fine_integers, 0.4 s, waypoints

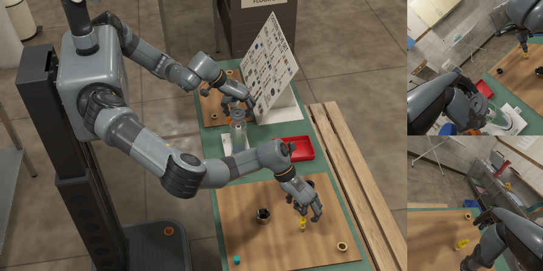R 614 -350 119, 0 0 -100, 63 -78 0, 79, tips 16 -1 124, 28 94 125, 6 94 125, -13 40 66. L 479 -11 246, 0 0 -100, -99 16 0, 49, tips 17 -14 123, 26 -79 125, 6 -80 124, -14 -43 56. Base. Camera 283 -1166 1310, 4 71 -70, 99 -14 -8
61368,-34968,11934,-29602,-10501,52,7859,1637,-97,12374,2790,9415,12479,560,9409,12461,-1311,4020,6629,47900,-1098,24550,-20323,23923,1,4872,1685,-1402,12336,2646,-7886,12469,560,-7963,12443,-1359,-4306,5601,0,0,0

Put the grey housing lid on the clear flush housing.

61388,-34902,11968,-29621,-10507,44,7898,1649,-91,12377,2828,9466,12499,560,9398,12464,-1345,4009,6555,47834,-1151,22726,-20000,24238,7,3377,1932,-4309,11657,2553,-6356,12239,560,-6429,12036,-1339,-4315,5603,0,-1,3
